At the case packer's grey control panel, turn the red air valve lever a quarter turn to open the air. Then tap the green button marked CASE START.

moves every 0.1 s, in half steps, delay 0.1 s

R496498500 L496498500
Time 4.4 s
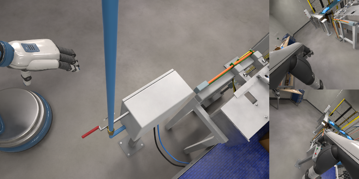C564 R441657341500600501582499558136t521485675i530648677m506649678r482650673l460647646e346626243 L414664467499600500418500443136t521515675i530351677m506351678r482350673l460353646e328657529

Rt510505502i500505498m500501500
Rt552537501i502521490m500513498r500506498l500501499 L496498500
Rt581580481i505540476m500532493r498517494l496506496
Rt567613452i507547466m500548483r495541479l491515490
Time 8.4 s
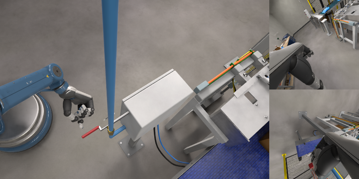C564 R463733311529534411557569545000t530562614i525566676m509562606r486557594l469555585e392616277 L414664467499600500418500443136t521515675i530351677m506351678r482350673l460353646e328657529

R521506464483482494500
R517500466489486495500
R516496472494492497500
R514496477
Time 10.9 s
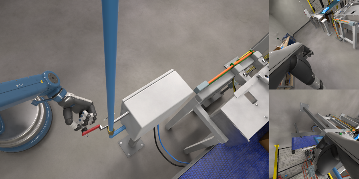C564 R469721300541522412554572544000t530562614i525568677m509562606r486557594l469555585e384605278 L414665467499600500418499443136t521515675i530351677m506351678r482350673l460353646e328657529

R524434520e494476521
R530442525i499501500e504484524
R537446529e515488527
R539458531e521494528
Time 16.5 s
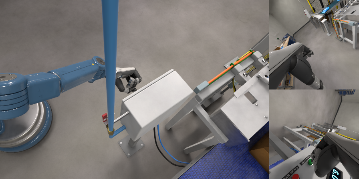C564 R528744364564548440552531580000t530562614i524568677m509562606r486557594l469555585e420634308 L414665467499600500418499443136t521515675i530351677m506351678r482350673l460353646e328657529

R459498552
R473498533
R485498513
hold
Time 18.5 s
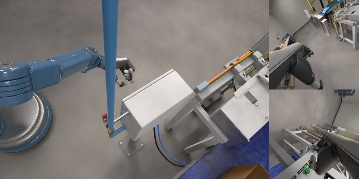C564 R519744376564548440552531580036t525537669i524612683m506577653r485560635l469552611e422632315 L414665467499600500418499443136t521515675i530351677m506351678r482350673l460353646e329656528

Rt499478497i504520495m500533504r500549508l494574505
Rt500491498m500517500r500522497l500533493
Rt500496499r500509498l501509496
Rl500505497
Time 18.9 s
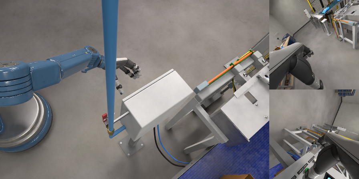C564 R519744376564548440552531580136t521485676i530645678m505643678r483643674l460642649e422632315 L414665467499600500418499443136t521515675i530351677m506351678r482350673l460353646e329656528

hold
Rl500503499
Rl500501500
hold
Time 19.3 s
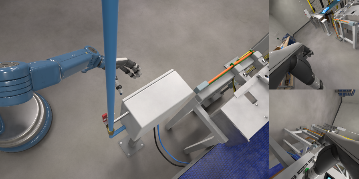C564 R519744376564548440552531580136t522484675i530646678m505649678r483649672l460647646e422632315 L414665467499600500418499443136t521515675i530351677m506351678r482350673l460353646e329656528

hold
hold
hold
hold
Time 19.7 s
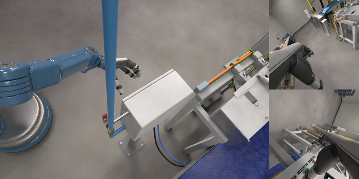C564 R519744376564548440552531580136t522484675i530646678m505649678r483649672l461646646e422632315 L414665467499600500418499443136t521515675i530351677m506351678r482350673l460353646e329656528

hold
hold
hold
hold
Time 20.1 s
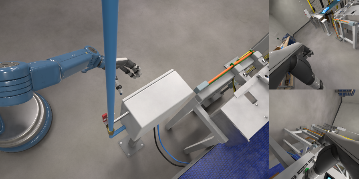C564 R519744376564548440552531580136t522484675i530646678m505649678r483649672l461646646e422632315 L414665467499600500418499443136t521515675i530351677m506351678r482350673l460353646e329656528

done
